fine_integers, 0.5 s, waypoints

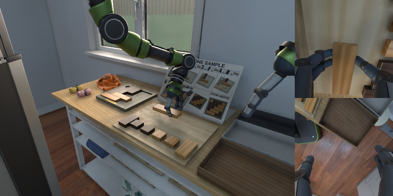R 659 -69 1074, 0 0 -100, 100 0 0, 126, tips 0 -75 146, 12 74 147, -12 74 147. L 461 327 851, 1 1 -100, -61 -79 -2, 41, tips 0 29 145, 12 -29 146, -12 -29 146. Base. Camera 384 -430 1269, -6 91 -42, 100 6 -1
65886,-6866,107416,-22198,-22203,56,12610,0,-7485,14559,1152,7363,14674,-1152,7363,14674,46067,32679,85107,-29586,10104,-129,4148,0,2949,14460,1152,-2912,14638,-1151,-2905,14620,0,0,0

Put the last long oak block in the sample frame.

65870,-6851,107444,-22204,-22208,57,12610,0,-7483,14560,1152,7360,14675,-1151,7360,14675,31870,49414,84839,-29445,10201,167,2689,0,810,13789,1152,-1127,14147,-1152,-1217,14132,0,-6,-4
